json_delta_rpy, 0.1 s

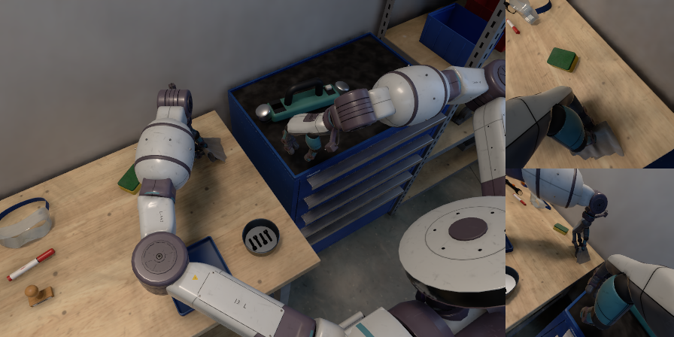R 641 17 174, 1 1 -100, 91 41 1, 31, tips 21 33 153, 30 84 154, 6 84 155. L 896 240 60, -2 -61 -79, -3 -79 61, 0, tips 21 -46 154, 30 -64 155, 5 -60 154. Camera 121 438 1032, 51 -26 -82, -49 -87 -3

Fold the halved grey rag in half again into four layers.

{"right": {"position": {"x": 0.0, "y": -0.1, "z": 0.0}}, "left": {"position": {"x": 0.4, "y": 10.7, "z": -4.1}}}
